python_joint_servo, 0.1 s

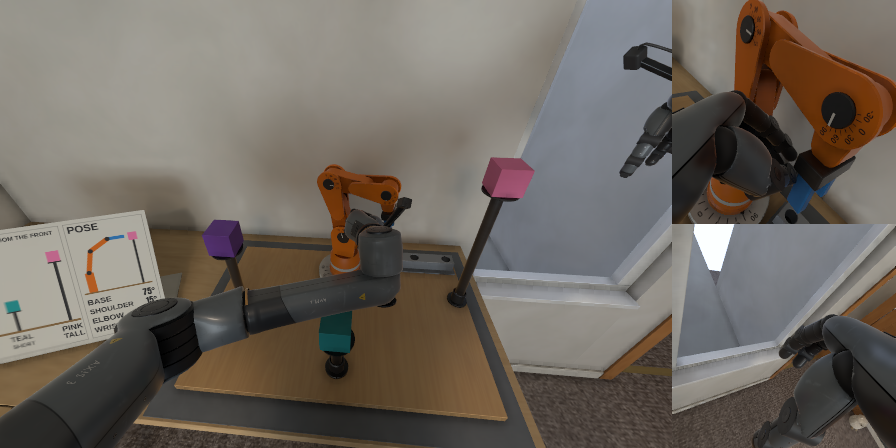R joints 126 93 -116 69 -94 76 -128, 597 -524 423, 7 4 -100, 58 -81 0, 80, tips 16 -2 124, 28 94 125, 6 95 125, -13 40 67. L joints 61 19 -68 85 -2 -79 155, 693 -92 215, 67 -51 -54, -60 -80 0, 3, tips 17 -38 123, 24 -57 124, 6 -57 124, -13 -40 67. Torso joints 667. Base. Head 1 36. Camera 138 2 619, 81 1 -59, 1 -100 0
right.servo_j([2.198, 1.619, -2.017, 1.203, -1.636, 1.333, -2.237])
right.gripper.move(0.080)
right.move_thumb(0.016, -0.002, 0.124)
right.move_index(0.028, 0.094, 0.125)
right.move_middle(0.006, 0.095, 0.125)
right.move_ring(-0.013, 0.040, 0.067)
left.servo_j([1.061, 0.333, -1.194, 1.488, -0.026, -1.380, 2.709])
left.gripper.move(0.003)
left.move_thumb(0.017, -0.038, 0.123)
left.move_index(0.024, -0.057, 0.124)
left.move_middle(0.006, -0.057, 0.124)
left.move_ring(-0.013, -0.040, 0.067)
torso.move(0.667)
base.move(0.000, 0.000, 0.000)
head.move(0.011, 0.633)

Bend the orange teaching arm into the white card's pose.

right.servo_j([2.197, 1.622, -2.018, 1.208, -1.637, 1.331, -2.234])
right.move_thumb(0.017, -0.001, 0.124)
right.move_index(0.028, 0.095, 0.125)
right.move_ring(-0.013, 0.041, 0.067)
left.servo_j([1.061, 0.333, -1.209, 1.500, -0.039, -1.309, 2.704])
left.gripper.move(0.004)
left.move_thumb(0.017, -0.036, 0.124)
torso.move(0.669)
head.move(0.012, 0.633)
